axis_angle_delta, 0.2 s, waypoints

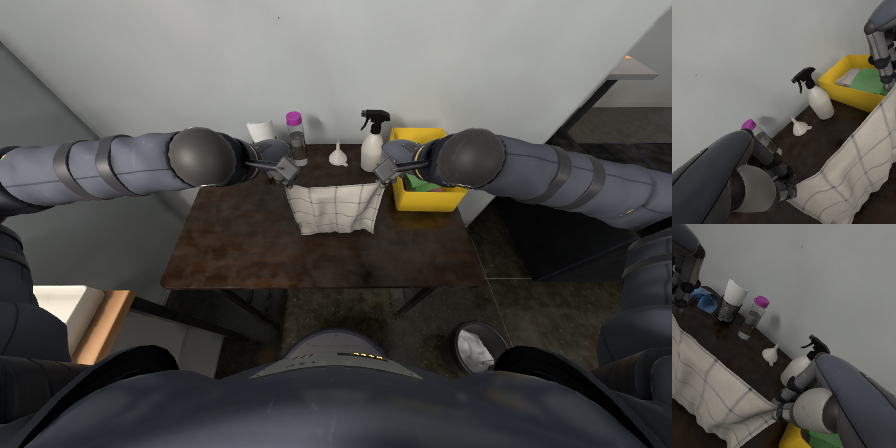R 466 -103 933, 15 13 -98, 95 24 18, 0, tips 14 43 125, 22 52 126, 4 49 127, -13 47 121, -28 49 109. L 466 103 934, 14 -13 -98, -96 24 -17, 0, tips 15 -41 126, 23 -50 126, 4 -48 125, -13 -47 122, -28 -49 109. Base. Head 0 57. Camera 119 0 1300, 54 0 -84, 0 -100 0

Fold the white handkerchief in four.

right position: 0.7 0.0 -1.4; rotation: 0.40 0.92 -0.05 0.1; thumb: 0.1 1.7 -0.6; index: -0.1 -1.0 -0.4; middle: 0.0 -0.6 -0.3; ring: 0.0 0.0 0.0; little: 0.0 0.0 0.0
left position: 0.7 0.0 -1.4; rotation: 0.00 0.02 -1.00 0.5; thumb: 0.1 -1.6 -0.5; index: -0.3 0.9 -0.4; middle: 0.0 0.5 -0.2; ring: 0.0 0.0 0.0; little: 0.0 0.0 0.0
